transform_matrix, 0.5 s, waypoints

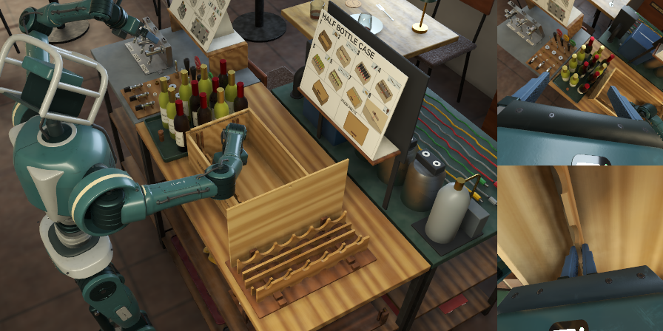R 509 -65 88, -20 3 -98, 97 -11 -20, 10. L 432 285 527, 61 22 -76, 34 -94 0, 110. Base. Camera -179 -1156 1483, 41 57 -72, 81 -59 0
right matrix: 0.116 0.973 -0.198 0.509 0.993 -0.113 0.026 -0.065 0.003 -0.199 -0.980 0.088; gripper: 0.010
left matrix: 0.717 0.345 0.605 0.432 0.263 -0.939 0.223 0.285 0.645 -0.001 -0.764 0.527; gripper: 0.110
base: 0.000 0.000 0.000

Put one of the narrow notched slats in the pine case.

right matrix: 0.116 0.964 -0.238 0.509 0.993 -0.113 0.028 -0.066 0.000 -0.240 -0.971 0.053; gripper: 0.008
left matrix: 0.718 0.345 0.605 0.432 0.263 -0.939 0.223 0.285 0.645 -0.001 -0.764 0.527
